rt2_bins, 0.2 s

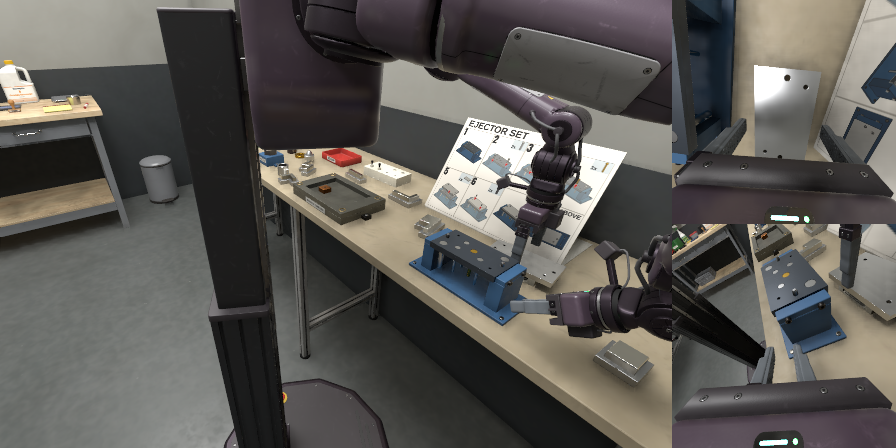R 409 -167 66, -39 72 -57, 92 28 -28, 26. L 537 12 60, 0 0 -100, 83 55 0, 106. Base. Camera -7 -592 510, 13 86 -49, 99 -15 1

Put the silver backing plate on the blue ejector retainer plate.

0 128 128 128 128 128 128 195 127 128 121 128 128 128 10 128 128 128
